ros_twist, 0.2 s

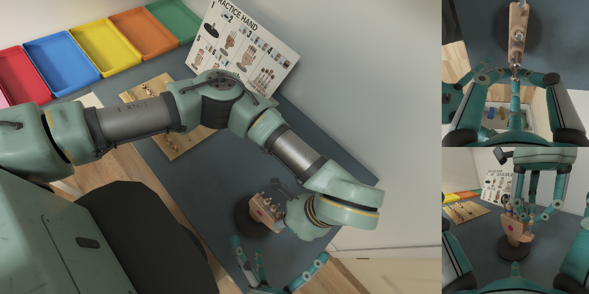R 357 -147 164, 76 64 0, 56 -66 -50, 142, tips 0 -109 127, 96 55 129, -96 55 129. L 422 -144 156, 0 0 -100, 81 58 0, 11, tips 0 14 145, 12 -7 146, -11 -6 146. Base. Camera 199 -54 690, 38 29 -88, 75 -65 11

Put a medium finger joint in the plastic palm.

right_twist: {linear: {x: 0.000, y: 0.000, z: 0.000}, angular: {x: 0.00, y: 0.00, z: 0.00}}
right_gripper: {position: 0.142}
right_thumb: {thumb_x: 0.000, thumb_y: 0.000, thumb_z: 0.000}
right_index: {index_x: 0.000, index_y: 0.000, index_z: 0.000}
right_middle: {middle_x: 0.000, middle_y: 0.000, middle_z: 0.000}
left_twist: {linear: {x: 0.001, y: -0.003, z: -0.009}, angular: {x: 0.00, y: 0.00, z: 0.00}}
left_gripper: {position: 0.000}
left_thumb: {thumb_x: 0.000, thumb_y: 0.000, thumb_z: 0.000}
left_index: {index_x: 0.000, index_y: 0.000, index_z: 0.000}
left_middle: {middle_x: 0.000, middle_y: 0.000, middle_z: 0.000}
cmd_vel: {linear: {x: 0.000, y: 0.000}, angular: {z: 0.00}}
